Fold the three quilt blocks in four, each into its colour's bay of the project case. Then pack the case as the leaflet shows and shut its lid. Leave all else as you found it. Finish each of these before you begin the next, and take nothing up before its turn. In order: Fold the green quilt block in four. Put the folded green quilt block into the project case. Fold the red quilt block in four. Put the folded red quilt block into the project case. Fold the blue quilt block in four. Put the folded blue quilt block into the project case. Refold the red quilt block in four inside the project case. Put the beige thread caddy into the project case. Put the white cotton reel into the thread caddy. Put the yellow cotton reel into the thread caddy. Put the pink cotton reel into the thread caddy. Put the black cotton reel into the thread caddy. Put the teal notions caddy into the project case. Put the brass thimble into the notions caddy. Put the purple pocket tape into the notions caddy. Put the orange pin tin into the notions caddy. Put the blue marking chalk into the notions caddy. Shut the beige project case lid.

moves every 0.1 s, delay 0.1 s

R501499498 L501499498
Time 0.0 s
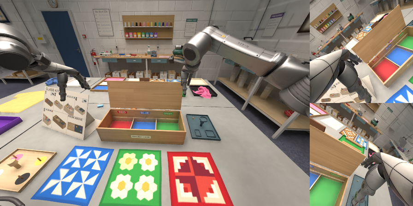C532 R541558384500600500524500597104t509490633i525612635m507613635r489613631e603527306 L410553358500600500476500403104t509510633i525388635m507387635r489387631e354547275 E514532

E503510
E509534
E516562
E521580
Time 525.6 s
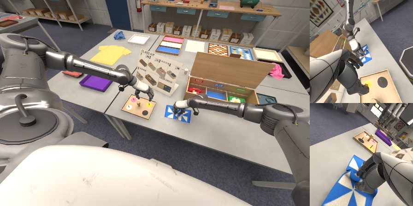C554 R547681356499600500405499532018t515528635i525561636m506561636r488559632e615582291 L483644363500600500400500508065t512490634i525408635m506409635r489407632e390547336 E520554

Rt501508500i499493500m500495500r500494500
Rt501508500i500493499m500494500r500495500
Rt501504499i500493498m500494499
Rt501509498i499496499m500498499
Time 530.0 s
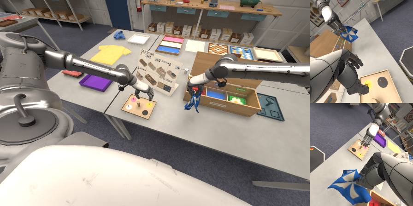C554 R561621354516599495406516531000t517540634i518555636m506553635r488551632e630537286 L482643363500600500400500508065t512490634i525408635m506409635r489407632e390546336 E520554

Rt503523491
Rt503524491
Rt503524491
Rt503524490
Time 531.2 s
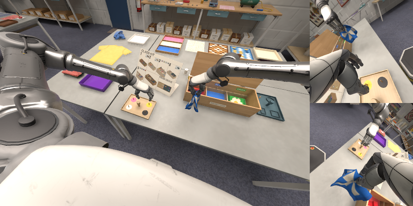C554 R562620354516599495406517531000t517540634i518555636m506552635r488551632e630536286 L482643363500600500400500508065t512490634i525408635m506409635r489407632e390546336 E520554

Rt503524491
Rt503524491
Rt503524490
Rt503524490 B505498500
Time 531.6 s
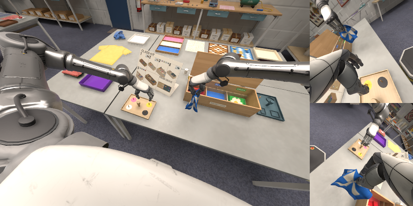C554 R562620354516599495406517531000t517540634i518555636m506553635r488551632e630536286 L482643363500600500400500508065t512490634i525408635m506409635r489407632e390546336 E520554

Rt503524490 B514494500
Rt503524490 B525490500
Rt503524491 B533487500
R503502502499500500500t503524491 B540484500
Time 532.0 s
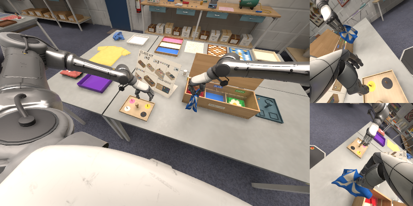C554 R563620355516599495407517531000t517540634i518555636m506552635r488551632e630537286 L483643364500600500400500508065t512490634i525408635m506409635r489407632e391547337 E520554

Rt503524491 B544483500
Rt503524490 B546482500
R499497496t503524490 B545482500
Rt503524490 B542483500
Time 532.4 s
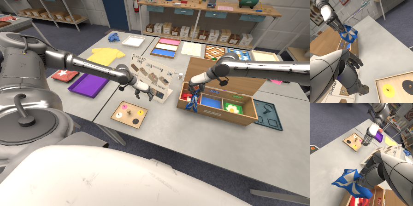C554 R562621354516598494407517531000t517540634i518555636m506553635r488551632e628536284 L483643363500600499400500508065t512490634i525408635m506409635r489407632e388546334 E520554

Rt503523490 B536486500
Rt503524490 B528489500
Rt503524491 B518493500
Rt503524491 B508497500
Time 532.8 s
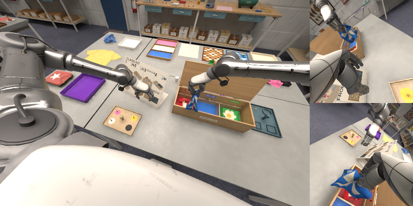C555 R562621353516599494406517531000t517540634i518555636m506552635r488551632e628536284 L482644362500600499400500508065t512490634i525408635m506409635r489407632e388546334 E520554

Rt503524491
Rt503524491
Rt503524491
Rt503524490
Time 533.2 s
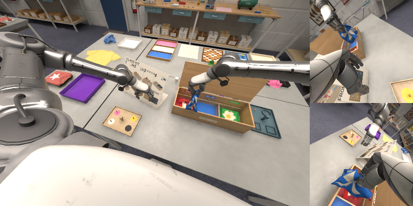C554 R562620354517598495407517531000t517540634i518555636m506553635r488551632e631536287 L483643363500600500400500508065t512490634i525408635m506409635r489407632e390546337 E520554

Rt503524490
Rt503524490
Rt503523490
Rt503523490
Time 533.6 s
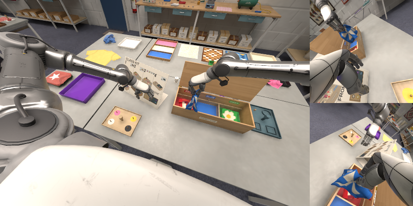C554 R562621354516598494407517531000t517540634i518555636m506553635r488551632e629536286 L482643363500600499400500508065t512490634i525408635m506409635r489407632e390546336 E520554

R500499498t503524491
Rt503524491
Rt503524491
Rt503524491
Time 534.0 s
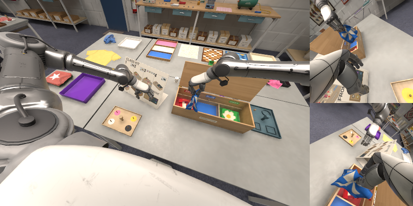C554 R562620354516598494407517531000t517540634i518555636m506552635r488551632e630536286 L483643363500600500400500508065t512490634i525408635m506409635r489407632e390546336 E520554

Rt503524491
Rt503524491
Rt503524490
Rt503524490
Rt503524490
R506498499500500499500t503524490
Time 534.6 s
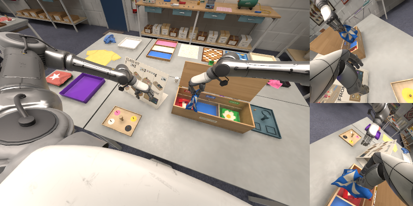C554 R562620354516598494407517531000t517540634i518555636m506553635r488551632e630536286 L482643363500600500400500508065t512490634i525408635m506409635r489407632e390546336 E520554

R513497500499500498500t503524491
R521497501499500497500t503524491
R526498502499500496500t503524491
R529498502499500496500t503524490
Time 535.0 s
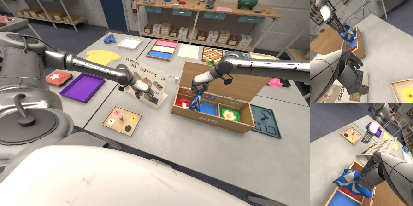C554 R569620354520598493407521531000t517540634i518555636m506553635r488551632e631536285 L483643363500600500400500508065t512490634i525408635m506409635r489407632e390546336 E520554

R529498502499500496500t503524490
R528498502499500496500t503524490e501496498
R528499501498500495500t503523490
R528499501498501495500t503523490
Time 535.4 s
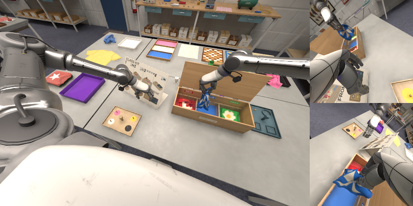C554 R581619356525596492409527530000t517540634i518555636m506553635r488551632e632534283 L482643363500600500400500508065t512490634i525408635m506409635r489407632e390546336 E520554

R527499500499501495500t503524491
R528499500499500495500t503524491
R529500500499500495500t503524491
R529502499499500495500t503524491
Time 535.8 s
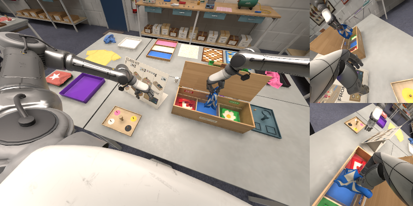C554 R594619357532594489411534530000t517540634i518555636m506552635r488551632e634534281 L482643363500600500400500508065t512490634i525408635m506409635r489407632e390546336 E520554

R529505499498500495500t503524491
R528508498498500495500t503524491e498504504
R526511498499500495500t503523490e498504504
R522513497499500495500t503523490
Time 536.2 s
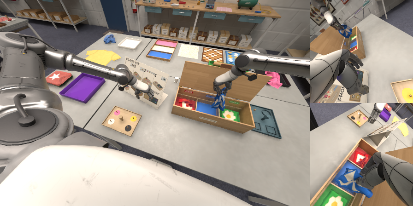C554 R606622356538591487413540529000t517540634i518555636m506553635r488551632e635535280 L482643363500600500400500508065t512490634i525408635m506409635r489407632e390546336 E520554

R517516496499499495500t502523490
R513520495499499495500t503523491
R511525495499500496500t503524491
R509528496499500496500t503524491
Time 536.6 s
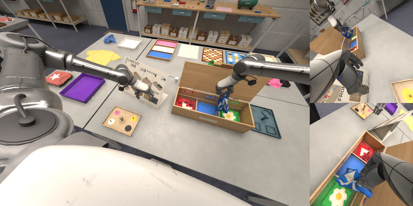C554 R613630355544588485416547528000t517540634i518555636m506552635r488551632e635538281 L482643363500600500400500508065t512490634i525408635m506409635r489407632e390546336 E520554

R508528496499500496500t503524491
R506528496499500497500t503523491e494515507
R506527496500500497500t502523491e493516509
R504528497500500498500t502523491e493517507
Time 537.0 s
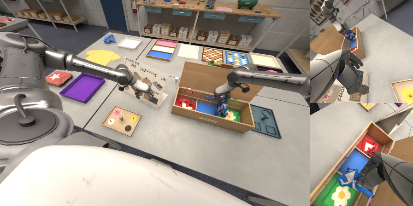C554 R617643354549586483419551527000t517540634i518555636m506553635r488551632e633544283 L482643363500600500400500508065t512490634i525408635m506409635r489407632e390546336 E520554

R502527498500500498500t503523491
R501523499t503523491
R500519498t502523491
R500510499t502523491
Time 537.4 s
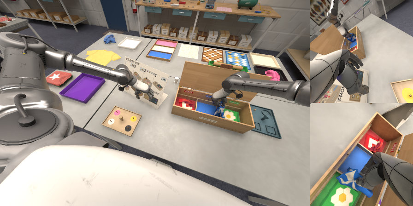C554 R618654354550585483420553527000t517540634i518555636m506552635r488551632e631551285 L482644363500600500400500508065t512490634i525408635m506409635r489407632e390546336 E520554

Rt503523491
Rt503523491
Rt503523491
Rt503523491
Rt503523491
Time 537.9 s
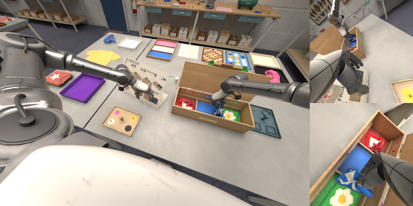C554 R618656354551585483420553527000t517540634i518555636m506552635r488551632e630553285 L482644363500600500400500508065t512490634i525408635m506409635r489407632e390546336 E520554

Rt503523491
R500499499t503523491
Rt503523491
Rt503523491
Rt503523491
Rt503523491
R499499499t503523491
R495500500t503523491
R492501502500500501500t503523491
R489501502t503523491
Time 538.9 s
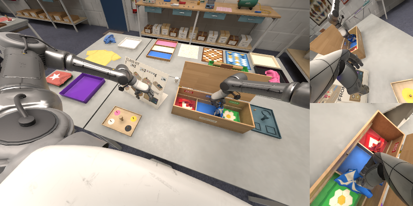C554 R617656354550585483420553527000t517540634i518555636m506552635r488551632e630554286 L482643363500600500400500508065t512490634i525408635m506409635r489407632e390546336 E520554

R487502503501500502500t503523491
R486503503t503523491
R487504502501500502500t503523491
R488505502501500502500t503523491
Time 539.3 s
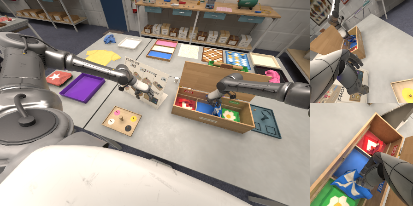C554 R611658356548586484419551527000t517540634i518555636m506552635r488551632e628555287 L482644363500600500400500508065t512490634i525408635m506409635r489407632e390546336 E520554

R488506503501500503500t503523491
R488507503501500503500t503523491
R490508502502500503500t503523491
R491508502502500504500t503523491
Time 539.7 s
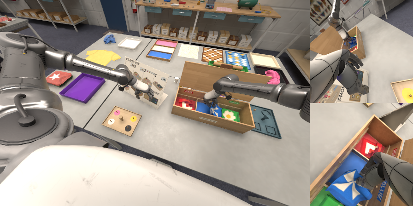C554 R606661358545588485417547528000t517540634i518555636m506552635r488551632e626558289 L482644363500600500400500508065t512490634i525408635m506409635r489407632e390546336 E520554

R492508502501500504500t503523491e493508504
R493508501501500503500t503524491
R495505500t503524491
R498502499501500501500t503524491
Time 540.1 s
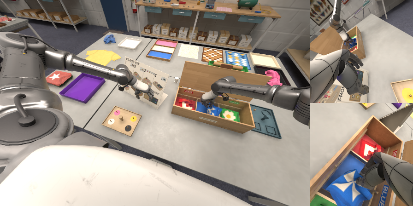C554 R602664359541590486414543529000t517540634i518555636m506553635r488551632e624561290 L482643363500600500400500508065t512490634i525408635m506409635r489407632e390546336 E520554

R500500498t503523490
Rt503523490
Rt503523490
Rt503524491
R500499499t503524491
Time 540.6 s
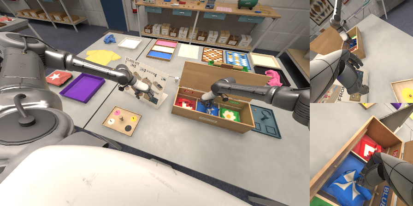C554 R602665359540591487414542529000t517540634i518555636m506552635r488551632e624562290 L482643363500600500400500508065t512490634i525408635m506409635r489407632e390546336 E520554

R498501500500500501500t503524491
R496503500501500502500t503524491
R494505500501500503500t503524491
R494506500502500504500t503523490
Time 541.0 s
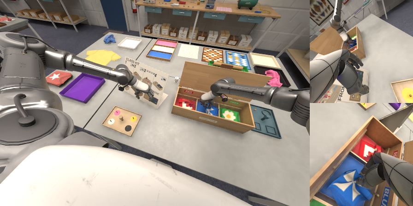C554 R601666360538591487413540529000t517540634i518555636m506553635r488551632e624563290 L482643363500600500400500508065t512490634i525408635m506409635r489407632e390546336 E520554

R495508500502500504500t503523490
R496508500502500505500t503523490
R497508500502500505500t503524491
R498508499502500505500t503524491
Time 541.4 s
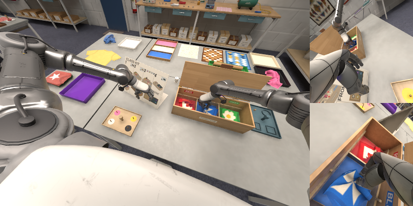C554 R598670361532594490411534530000t517540634i518555636m506552635r488551632e624567289 L482643363500600500400500508065t512490634i525408635m506409635r489407632e390546336 E520554

R499509499502500505500t503524491
R499508499502500505500t503524491
R500507498502500505500t503524491
R500504499t503524491
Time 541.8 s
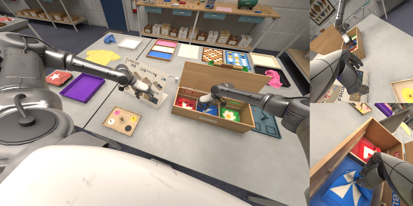C554 R597674361525596492409526531000t517540634i518555636m506552635r488551632e624572287 L482643363500600500400500508065t512490634i525408635m506409635r489407632e390546336 E520554

Rt503524490
Rt503524490
Rt503524490
Rt503523490
R500499498500500501500t502522492m500495497r500501500
R500499498500500502500t501513495i504491496m500502498r500507500
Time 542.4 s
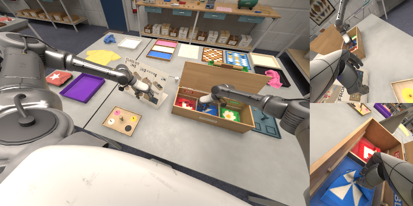C554 R598675361524597493408525531000t517540634i518555636m506552635r488551632e624573287 L482643363500600500400500508065t512490634i525408635m506409635r489407632e390546336 E520554

R501499498501500503500t499500499i506505500m501511501r500512500
Rt499493500i504515501m500515500r500515500
R501499498501500503500t498490501i503514500m500514501r500510500
R500498498501500503500t499493501i502509500m500507500r500506500
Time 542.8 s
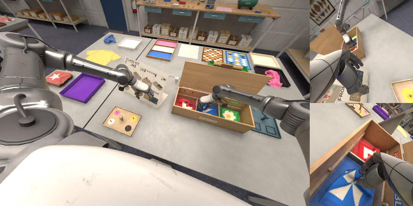C554 R598675361520598493408522531006t517539633i524561636m506563635r488563631e624574286 L482643363500600500400500508065t512490634i525408635m506409635r489407632e390546336 E520554

R501498498501500503500i501502499m500502500
R501498499501500503500i500499500
R501499499501500502500
hold
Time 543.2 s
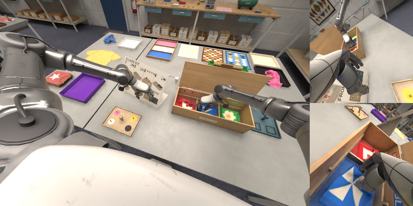C554 R598674361516599495407517532021t515532634i525569635m506569635r488569631e625575284 L482643363500600500400500508065t512490634i525408635m506409635r489407632e390546336 E520554

R500499498
Rm500499500
hold
R499498499501500502500
R499497499502500505500
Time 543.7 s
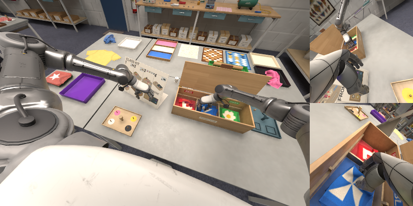C554 R598674361515599495406516532020t515532634i525569636m506568635r488569631e625576284 L482643363500600500400500508065t512490634i525408635m506409635r489407632e390546336 E520554

R498496499503500509500
R496494500504500512500
R493493501505500514500e498512495
R491492501505500514500
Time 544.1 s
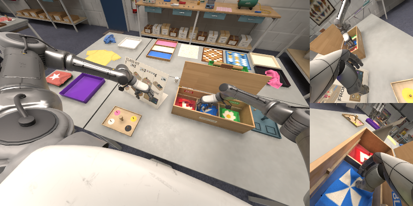C554 R596673362501600500405501532020t515532634i525569636m506568635r488569631e627579281 L482643363500600500400500508065t512490634i525408635m506409635r489407632e390546336 E520554

R489491502504500511500
R491489502502500507500
R493486501
R496484500499500499500
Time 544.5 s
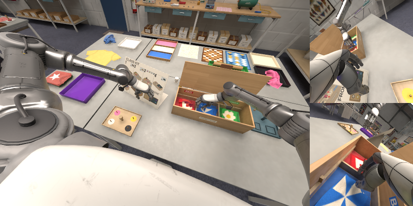C554 R591669363487599505406486531020t515532634i525569636m506568635r488569631e627582279 L482644363500600500400500508065t512490634i525408635m506409635r489407632e390546336 E520554

R498482499499500497500
R500482499499500496500
R501483498499500497500
R504483498499500497500e503485505
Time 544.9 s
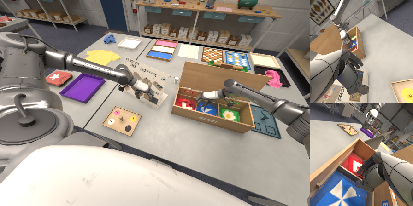C554 R590662363492600503406491532020t515532634i525569636m506568635r488569631e630577279 L482644363500600500400500508065t512490634i525408635m506409635r489407632e390546336 E520554

R505484497499500497500
R507484496499500497500
R509485495499500497500
R511485495499500497500
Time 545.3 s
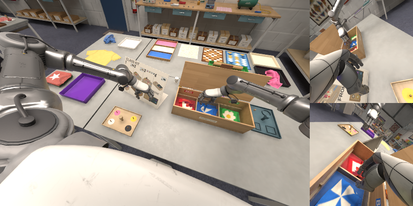C554 R593655362496600502405496532020t515532634i525569636m506568635r488569631e633570278 L482644363500600499400500508065t512490634i525408635m506409635r489407632e390546336 E520554

R511486495499500497500
R510489495499500498500
R507492496499500499500
R503496498
